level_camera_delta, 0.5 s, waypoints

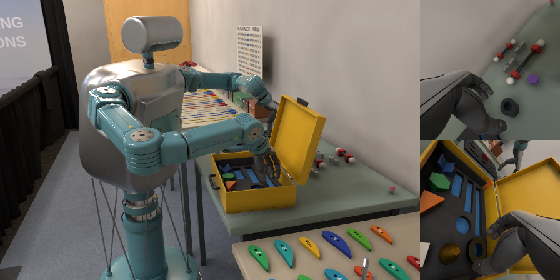R 163 475 982, 20 98 -10, 48 0 88, 58, tips 15 10 125, 21 83 125, 4 82 125. L 271 461 1409, 0 100 1, -100 0 -6, 58, tips 15 -10 124, 21 -83 125, 4 -83 125. Base. Camera 1347, -1 33 95, 100 5 0

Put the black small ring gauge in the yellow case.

R432416476503537504499t500500500i500499500m500500500 L515533493500488500501t500500500i500500500m500500500 B500500500
